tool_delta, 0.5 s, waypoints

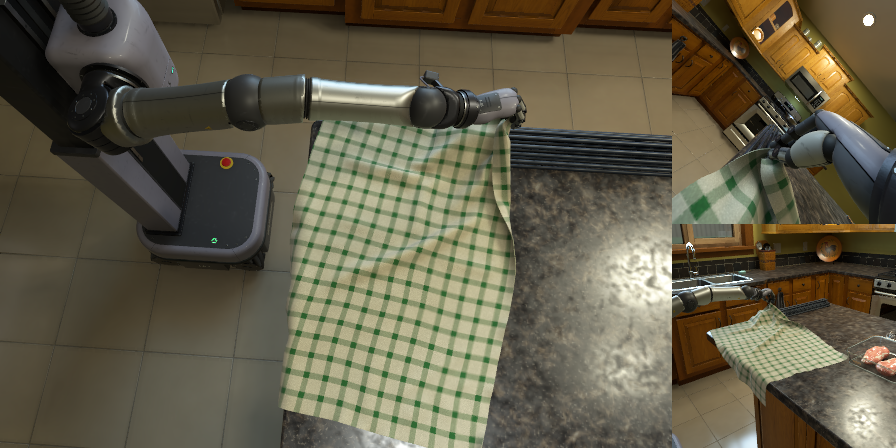R 326 756 476, 58 81 10, 80 -59 9, 0, tips 13 33 105, 18 43 106, 4 39 105, -11 38 102. Camera 1767, 0 95 33, 100 0 0

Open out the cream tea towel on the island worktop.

R504488521501500501501t506543471i497473485m501487492r500501500
